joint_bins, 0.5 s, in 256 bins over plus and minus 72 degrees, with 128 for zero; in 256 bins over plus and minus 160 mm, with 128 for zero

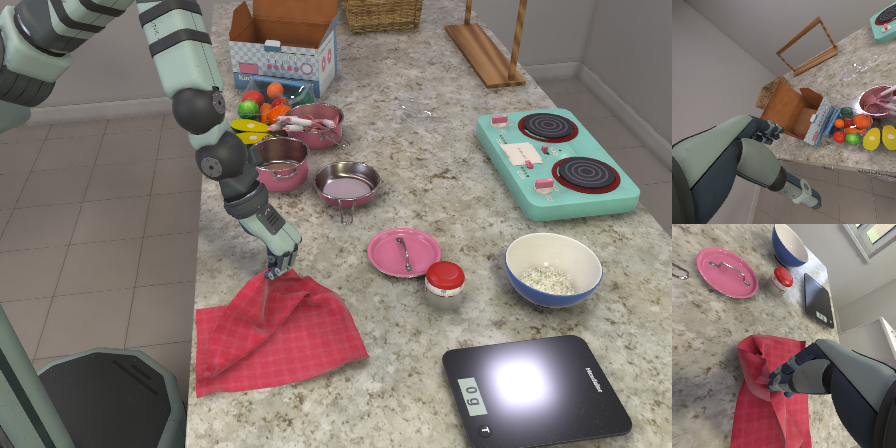R joints 142 37 -76 114 -25 6 13, 178 -621 96, -2 20 -98, 18 -96 -20, 0, tips 12 33 106, 18 41 105, 4 40 107, -11 39 102. L joints 157 -12 62 70 67 -40 -8, 473 -75 445, 0 0 -100, -100 0 0, 81, tips 13 10 103, 18 -89 104, 3 -89 105, -11 -90 102. Torso joints 836. Camera -316 -1137 741, 61 49 -63, 61 -79 -3

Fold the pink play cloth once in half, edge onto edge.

133 145 126 88 132 86 159 0 128 128 128 128 128 128 128 128 128 128 128 128 128 128 128 128 128 128 128 255 128 128 128 128 128 128 128 128 128 128 128 128 128
